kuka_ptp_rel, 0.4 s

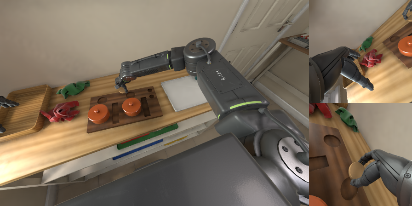R joints 92 18 -112 82 64 -41 54, 602 11 932, 0 0 -100, 88 47 0, 54, tips 13 6 105, 19 71 105, 5 73 105, -8 35 50, -17 34 45. L joints 1 81 20 126 75 -82 33, 432 371 1110, 0 0 -100, -100 0 0, 81, tips 13 10 103, 18 -89 104, 3 -90 105, -11 -90 102, -24 -88 86. Torso joints 751. Base. Head -20 55. Camera 121 -23 1410, 54 -20 -82, -34 -94 0

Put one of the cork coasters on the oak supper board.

R: PTP_REL {A1 -3.84, A2 -14.43, A3 1.80, A4 -14.21, A5 1.28, A6 -2.16, A7 -0.52}
R: GRIP(38.8)
L: PTP_REL {A1 -0.09, A2 -0.13, A3 -0.01, A4 0.12, A5 -0.18, A6 -0.02, A7 0.06}
SET_torso({t1 1.0})
